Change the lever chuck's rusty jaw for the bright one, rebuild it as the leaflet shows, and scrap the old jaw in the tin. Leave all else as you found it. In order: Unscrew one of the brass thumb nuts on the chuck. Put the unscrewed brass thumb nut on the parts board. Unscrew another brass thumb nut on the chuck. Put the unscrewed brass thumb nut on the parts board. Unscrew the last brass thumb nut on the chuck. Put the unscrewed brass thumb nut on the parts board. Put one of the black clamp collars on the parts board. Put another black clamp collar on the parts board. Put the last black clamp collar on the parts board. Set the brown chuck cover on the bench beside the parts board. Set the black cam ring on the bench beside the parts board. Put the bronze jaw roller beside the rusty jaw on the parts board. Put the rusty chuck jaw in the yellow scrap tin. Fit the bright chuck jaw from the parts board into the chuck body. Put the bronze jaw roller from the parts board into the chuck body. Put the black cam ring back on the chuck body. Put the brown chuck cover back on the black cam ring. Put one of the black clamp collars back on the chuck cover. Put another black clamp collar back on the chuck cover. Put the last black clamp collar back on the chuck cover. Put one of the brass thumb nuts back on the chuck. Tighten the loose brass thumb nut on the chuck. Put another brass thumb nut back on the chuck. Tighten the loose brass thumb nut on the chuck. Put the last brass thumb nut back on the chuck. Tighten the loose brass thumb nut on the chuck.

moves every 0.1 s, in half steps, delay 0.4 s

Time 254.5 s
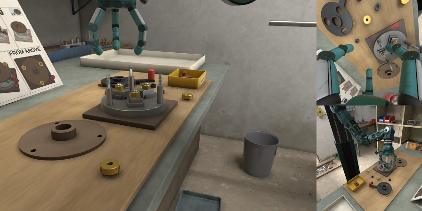C520 R474522423500600500521500402100t500442653i551529653m449529653e540484398

R486542575502502501500
R491552556
R496554532
R498548516
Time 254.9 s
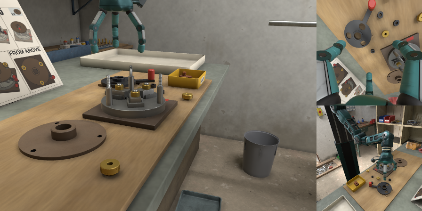C520 R471525444501600500521500402125t500429653i561535653m439535653e537478409

R500536507
R502524504
R502512504
R502506501
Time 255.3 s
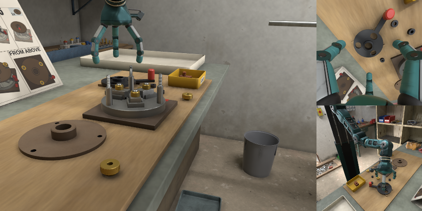C520 R470537453501600500520500402126t500428653i562536653m439536653e535475413

R500502500
hold
hold
hold
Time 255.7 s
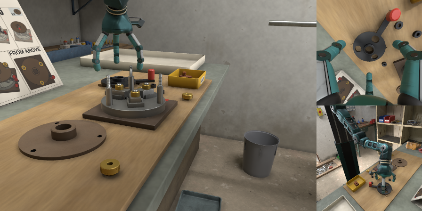C520 R470539454500600500520500402126t500428653i562536653m438536653e535475413

R500510500
R501520498
R501534498
R500540500
R502542501
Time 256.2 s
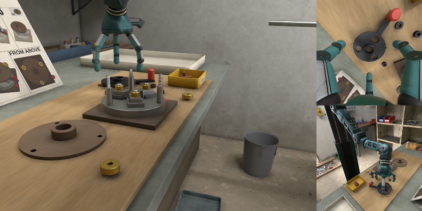C520 R470540453500600500520500402126t500428653i562536653m438536653e535475413

R502536501
R502528501
R500518500
R500508500
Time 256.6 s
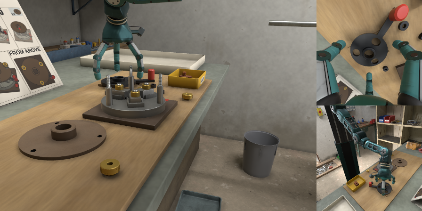C520 R470547453500600500521500402126t500428653i562536653m438536653e533474414

hold
hold
hold
Rt500507500i497498500m504498500
